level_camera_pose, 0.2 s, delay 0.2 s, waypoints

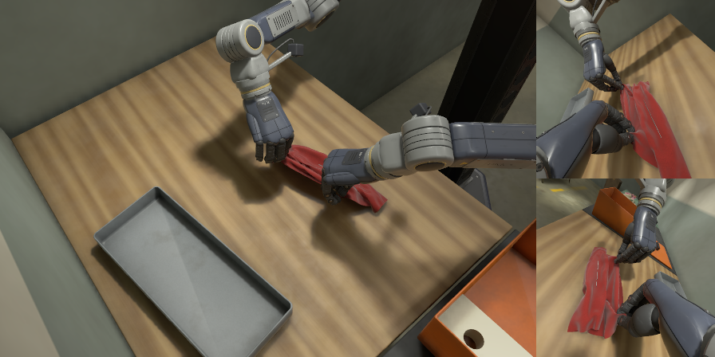R -9 689 559, 0 100 0, 44 0 -90, 0, tips 15 39 125, 22 51 126, 3 48 126, -13 47 122, -28 49 109. L 114 689 466, 0 100 1, 89 0 -46, 0, tips 17 -45 125, 26 -57 127, 7 -44 124, -12 -47 122, -28 -49 109. Base. Camera 1574, -4 81 58, 100 5 0
R498672390500600500544500410000t500500500i500500500m500500500r500500500l500500500 L528672367500600501589500454000t500500500i500500500m500500500r500500500l500500500 B500500500

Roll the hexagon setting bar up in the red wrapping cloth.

R503668396501600499545499411000t505535482i496479490m501490495 L534670372500600501589500454000t502467482i493523490m498505497r500499500
